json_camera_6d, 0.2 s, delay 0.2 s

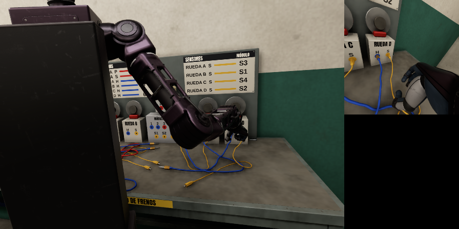R 267 113 857, -11 79 61, 92 -16 37, 13, tips 15 21 90, 14 57 92, 5 37 62, -9 34 55, -18 33 50. Base. Camera 423, -7 -97 -22
{"arm": {"position": [0.267, 0.113, 0.857], "rotation": [-0.386, -0.597, 0.703, 0.916, -0.157, 0.369], "gripper": 0.013, "thumb": [0.015, 0.021, 0.090], "index": [0.014, 0.057, 0.092], "middle": [0.005, 0.037, 0.062], "ring": [-0.009, 0.034, 0.055], "little": [-0.018, 0.033, 0.050]}, "base": [0.000, 0.000, 0.000]}

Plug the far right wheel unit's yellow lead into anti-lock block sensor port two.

{"arm": {"position": [0.231, 0.125, 0.823], "rotation": [-0.599, -0.563, 0.569, 0.766, -0.198, 0.611], "gripper": 0.014, "thumb": [0.014, 0.021, 0.091], "index": [0.014, 0.057, 0.092], "middle": [0.005, 0.037, 0.061], "ring": [-0.009, 0.034, 0.055], "little": [-0.018, 0.032, 0.050]}, "base": [0.000, 0.000, -0.001]}
